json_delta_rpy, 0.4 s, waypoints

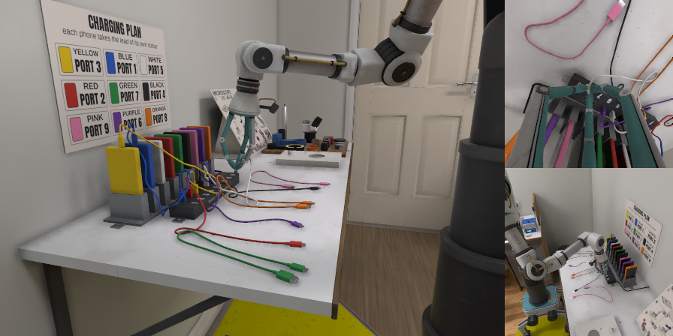R 532 -274 65, 18 0 -98, 0 100 0, 0, tips 0 -11 197, 4 2 199, -2 2 199. Base. Camera 214 562 286, 30 -92 -25, -95 -30 -2

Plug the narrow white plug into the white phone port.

{"arm": {"position": {"x": 31.1, "y": 2.5, "z": 25.8}, "rotation": {"roll": 0.1, "pitch": 9.1, "yaw": 0.1}, "grip": 0.31, "thumb": {"thumb_x": 0.0, "thumb_y": 29.5, "thumb_z": -12.9}, "index": {"index_x": -39.0, "index_y": -22.3, "index_z": -25.2}, "middle": {"middle_x": 39.2, "middle_y": -23.7, "middle_z": -26.1}}, "base": {"forward": -0.1, "left": 0.0, "turn_left": 0.0}}
